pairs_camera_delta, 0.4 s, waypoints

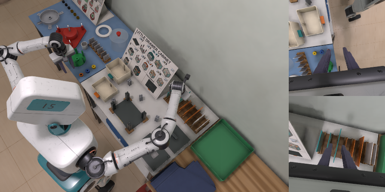R 239 -8 1412, 24 16 96, 70 66 -28, 32. L -462 -168 1357, -5 45 89, -78 54 -32, 44. Base. Camera 1402, 5 -45 -89

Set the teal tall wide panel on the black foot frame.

R: position x=+20 y=+4 z=+33 rotation rx=+1.0 ry=+4.4 rz=+3.5 | L: position x=+0 y=+1 z=+0 rotation rx=+0.0 ry=-0.2 rz=-0.3 | base forward=+0 left=+0 turn_left=+0.0
